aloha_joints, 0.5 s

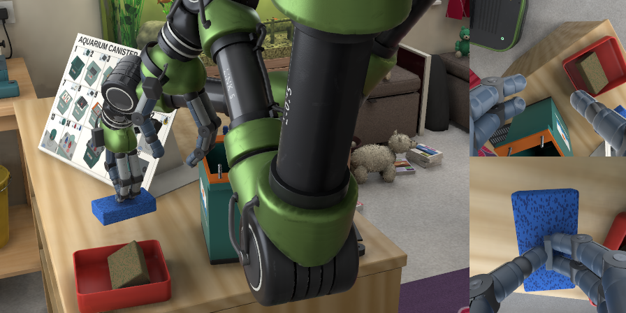R joints -10 28 63 -23 -58 -142, 687 -149 96, -1 0 -100, -93 37 1, 1, tips 0 -8 145, 12 10 146, -12 9 147. L joints -40 9 125 -32 -104 -144, 432 0 291, 0 0 -100, 98 21 0, 40, tips 0 30 146, 12 -28 146, -12 -28 147. Torso joints 767. Base. Camera -134 695 672, 51 -76 -40, -83 -55 -2
[-0.703, 0.148, 2.190, -0.561, -1.820, -2.512, 0.32, 0.000, 0.030, 0.146, 0.012, -0.028, 0.146, -0.012, -0.028, 0.147, -0.178, 0.484, 1.099, -0.406, -1.014, -2.471, 0.01, 0.000, -0.008, 0.145, 0.012, 0.010, 0.146, -0.012, 0.009, 0.147, 0.767, 0.000, 0.000, 0.000]

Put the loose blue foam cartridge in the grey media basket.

[-0.703, 0.148, 2.190, -0.561, -1.820, -2.512, 0.32, 0.000, 0.030, 0.146, 0.012, -0.028, 0.146, -0.012, -0.028, 0.147, 0.016, 0.452, 1.312, -0.330, -1.157, -2.645, 0.00, 0.000, 0.012, 0.133, 0.012, -0.006, 0.139, -0.012, -0.011, 0.137, 0.767, 0.000, 0.000, 0.000]
